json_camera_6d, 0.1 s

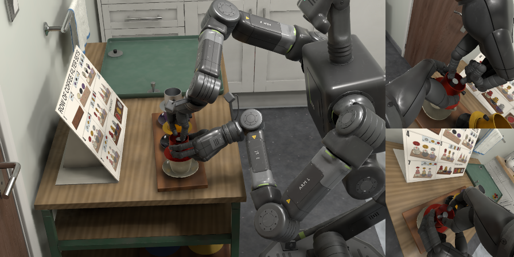R -41 17 1678, 2 83 55, -62 -42 66, 9, tips 16 30 124, 16 64 126, 7 45 66, -10 41 59, -22 40 54. L -38 46 1697, -79 11 61, 48 -50 72, 51, tips 15 -15 124, 24 -80 126, 7 -81 126, -10 -43 56, -22 -42 51. Base. Camera 1099, -2 -83 -56
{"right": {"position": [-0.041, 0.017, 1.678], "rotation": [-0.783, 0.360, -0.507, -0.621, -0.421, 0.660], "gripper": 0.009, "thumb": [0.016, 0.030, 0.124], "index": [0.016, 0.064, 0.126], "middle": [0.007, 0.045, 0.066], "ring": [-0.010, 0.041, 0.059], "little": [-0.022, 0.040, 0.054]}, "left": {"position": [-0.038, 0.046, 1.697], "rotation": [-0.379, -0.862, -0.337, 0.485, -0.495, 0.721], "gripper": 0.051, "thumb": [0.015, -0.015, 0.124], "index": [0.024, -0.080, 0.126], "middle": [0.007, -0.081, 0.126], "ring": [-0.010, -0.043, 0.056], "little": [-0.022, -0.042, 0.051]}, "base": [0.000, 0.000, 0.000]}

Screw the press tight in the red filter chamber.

{"right": {"position": [-0.040, 0.017, 1.678], "rotation": [-0.367, 0.523, -0.769, -0.930, -0.184, 0.319], "gripper": 0.008, "thumb": [0.015, 0.031, 0.124], "index": [0.016, 0.064, 0.126], "middle": [0.007, 0.043, 0.071], "ring": [-0.010, 0.040, 0.064], "little": [-0.021, 0.040, 0.058]}, "left": {"position": [-0.038, 0.046, 1.697], "rotation": [-0.378, -0.862, -0.337, 0.485, -0.494, 0.721], "gripper": 0.036, "thumb": [0.018, -0.045, 0.117], "index": [0.023, -0.065, 0.123], "middle": [0.007, -0.067, 0.123], "ring": [-0.010, -0.043, 0.056], "little": [-0.022, -0.042, 0.051]}, "base": [0.000, 0.000, 0.000]}
